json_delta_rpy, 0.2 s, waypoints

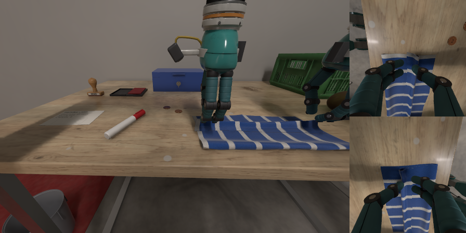R 459 -311 52, 7 0 -100, -100 -3 -7, 15, tips 0 -17 145, 12 15 147, -12 15 147. L 448 -63 52, 8 0 -100, 100 3 8, 16, tips 0 17 145, 12 -16 147, -12 -16 147. Camera 200 2 164, 90 2 -44, 3 -100 0

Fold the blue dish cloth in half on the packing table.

{"right": {"position": {"x": -16.3, "y": -3.1, "z": 4.6}, "grip": 0.06, "thumb": {"thumb_x": 0.0, "thumb_y": 3.6, "thumb_z": -0.1}, "index": {"index_x": 0.0, "index_y": -3.4, "index_z": -0.1}, "middle": {"middle_x": 0.0, "middle_y": -3.4, "middle_z": -0.1}}, "left": {"position": {"x": -14.3, "y": -2.0, "z": 4.6}, "rotation": {"roll": -0.1, "pitch": 0.0, "yaw": 0.0}, "grip": 0.07, "thumb": {"thumb_x": 0.0, "thumb_y": -3.3, "thumb_z": -0.2}, "index": {"index_x": 0.0, "index_y": 3.4, "index_z": -0.3}, "middle": {"middle_x": 0.0, "middle_y": 3.9, "middle_z": -0.1}}}
